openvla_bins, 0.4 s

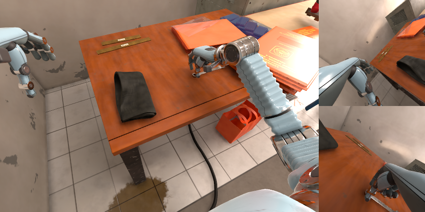R 152 -153 682, 0 62 79, -39 -72 57, 14, tips 17 62 127, 16 115 128, 7 70 82, -9 63 72, -21 61 63. L -293 -85 390, 0 61 79, 13 78 -61, 108, tips 16 -23 126, 25 -155 127, 7 -155 127, -11 -156 122, -28 -156 103. Camera 477, 0 -62 -79

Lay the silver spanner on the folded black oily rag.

132 137 141 128 128 128 29 128 128 128 128 128 128 128 128 128 128 128 128 128 128 128 128 128 128 128 128 128 255 128 128 128 128 128 128 128 128 128 128 128 128 128 128 128
